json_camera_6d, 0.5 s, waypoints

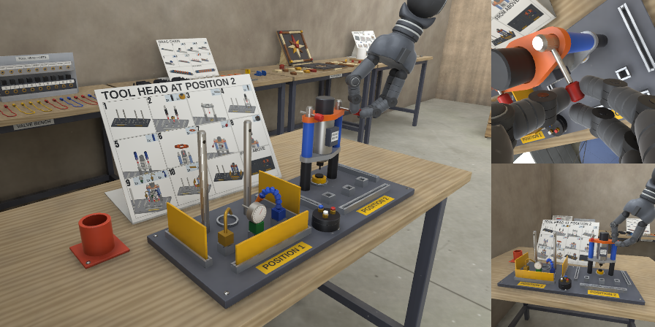R 269 -129 889, -45 85 28, 88 38 27, 2, tips 0 -14 176, 15 15 178, -15 7 175. Base. Camera 1213, 0 -93 -36
{"arm": {"position": [0.269, -0.129, 0.889], "rotation": [-0.123, -0.373, 0.920, 0.885, 0.379, 0.272], "gripper": 0.002, "thumb": [0.000, -0.014, 0.176], "index": [0.015, 0.015, 0.178], "middle": [-0.015, 0.007, 0.175]}, "base": [0.000, 0.000, 0.000]}

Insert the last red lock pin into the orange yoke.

{"arm": {"position": [0.251, -0.139, 0.907], "rotation": [-0.144, -0.327, 0.934, 0.900, 0.349, 0.262], "gripper": 0.000, "thumb": [0.000, -0.007, 0.172], "index": [0.015, 0.004, 0.174], "middle": [-0.015, 0.007, 0.175]}, "base": [0.000, 0.000, -0.001]}
